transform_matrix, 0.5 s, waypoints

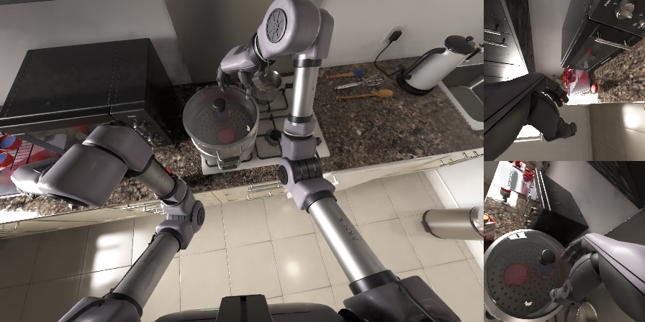R 582 -8 325, 6 -1 -100, 53 84 2, 63, tips 15 8 125, 24 86 126, 5 86 126, -14 86 122, -36 86 110. L 300 384 331, -38 55 -74, -72 -68 -13, 42, tips 16 -18 124, 23 -75 125, 5 -76 125, -11 -40 66, -27 -37 60. Base. Camera 216 -3 699, 36 -2 -93, -6 -100 0
right matrix: -0.843 0.535 0.057 0.582 0.535 0.845 -0.007 -0.008 -0.052 0.024 -0.998 0.325; gripper: 0.063; thumb: 0.015 0.008 0.125; index: 0.024 0.086 0.126; middle: 0.005 0.086 0.126; ring: -0.014 0.086 0.122; little: -0.036 0.086 0.110
left matrix: 0.580 -0.722 -0.378 0.300 -0.487 -0.679 0.550 0.384 -0.653 -0.135 -0.745 0.331; gripper: 0.042; thumb: 0.016 -0.018 0.124; index: 0.023 -0.075 0.125; middle: 0.005 -0.076 0.125; ring: -0.011 -0.040 0.066; little: -0.027 -0.037 0.060
base: 0.000 0.000 0.000

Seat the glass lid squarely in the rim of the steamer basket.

right matrix: -0.764 0.645 -0.001 0.587 0.645 0.764 -0.004 -0.072 -0.002 -0.004 -1.000 0.337
left matrix: 0.580 -0.721 -0.379 0.300 -0.486 -0.679 0.550 0.384 -0.654 -0.135 -0.744 0.331; gripper: 0.043; thumb: 0.015 -0.018 0.124; ring: -0.012 -0.040 0.066; little: -0.027 -0.038 0.059
